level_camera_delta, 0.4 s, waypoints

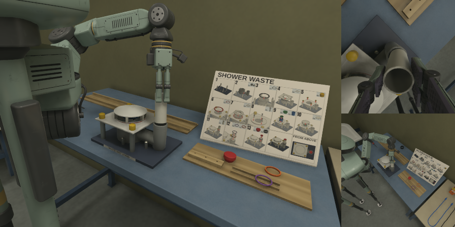R -18 198 642, 5 98 -20, 23 -20 -95, 38. Base. Camera 1252, 3 37 93, 100 -7 0

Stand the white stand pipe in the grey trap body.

R498504502500500500491 B500500500
